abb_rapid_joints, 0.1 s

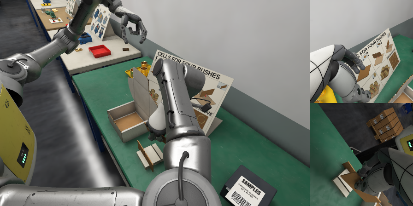R joints 86 48 -64 102 125 -103 -129, 552 -98 140, 9 30 -95, -92 -33 -20, 0, tips 17 44 134, 26 58 136, 7 58 135, -11 46 60. L joints 56 72 -9 113 95 -90 54, 592 301 345, -11 -44 -89, -99 14 5, 51, tips 13 -17 134, 26 -85 136, 6 -85 135, -11 -43 71. Torso joints 661. Base. Camera 371 -467 624, 30 71 -63, 92 -39 0
T_ROB_R: MoveAbsJ [85.6,47.6,-64.3,101.8,125.3,-102.6,-128.6], vmax, fine, tool0;
T_ROB_R: g_MoveTo 0.0;
T_ROB_R: Set_thumb [17.4,43.8,134.5];
T_ROB_R: Set_index [25.5,58.2,135.9];
T_ROB_R: Set_middle [6.8,58.5,134.7];
T_ROB_R: Set_ring [-10.9,45.8,60.4];
T_ROB_L: MoveAbsJ [56.3,71.7,-9.1,112.7,95.3,-90.2,53.7], vmax, fine, tool0;
T_ROB_L: g_MoveTo 51.3;
T_ROB_L: Set_thumb [13.1,-17.4,134.0];
T_ROB_L: Set_index [25.7,-85.1,135.9];
T_ROB_L: Set_middle [6.4,-84.7,135.4];
T_ROB_L: Set_ring [-11.1,-43.5,71.4];
Set_torso [660.7];
Set_base [0.0,0.0,0.0];

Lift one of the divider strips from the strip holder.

T_ROB_R: MoveAbsJ [90.6,48.3,-67.2,105.2,122.7,-101.5,-132.3], vmax, fine, tool0;
T_ROB_R: Set_thumb [18.4,56.9,129.5];
T_ROB_R: Set_index [23.8,50.5,132.9];
T_ROB_R: Set_middle [6.0,52.8,132.7];
T_ROB_R: Set_ring [-10.9,45.9,60.1];
T_ROB_L: MoveAbsJ [54.4,68.1,-7.1,110.3,98.3,-86.4,54.6], vmax, fine, tool0;
T_ROB_L: g_MoveTo 34.3;
T_ROB_L: Set_thumb [14.1,-26.4,133.9];
T_ROB_L: Set_index [25.7,-74.1,134.9];
T_ROB_L: Set_middle [6.5,-73.7,135.4];
T_ROB_L: Set_ring [-11.1,-43.5,71.3];
Set_torso [661.9];
Set_base [-0.1,0.1,0.0];
